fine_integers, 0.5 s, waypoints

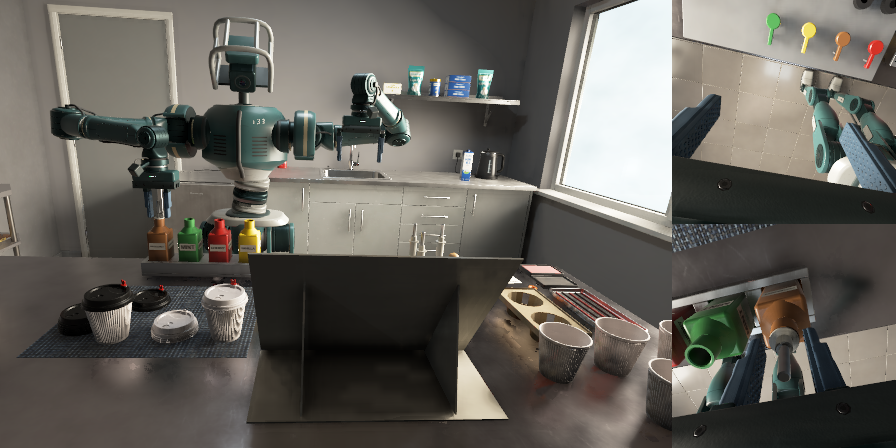R 366 -187 175, 0 0 -100, 1 -100 0, 36. L 279 381 342, 0 0 -100, 0 -100 0, 110. Base. Camera 1460 233 467, -96 7 -27, 6 100 5
36595,-18704,17457,-31409,-136,-55,3570,27873,38058,34235,31414,24,14,11000,0,0,0

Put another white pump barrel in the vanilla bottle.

36220,-19493,26468,-31417,-130,-34,3570,27894,38062,34253,31417,22,11,11000,0,-17,0
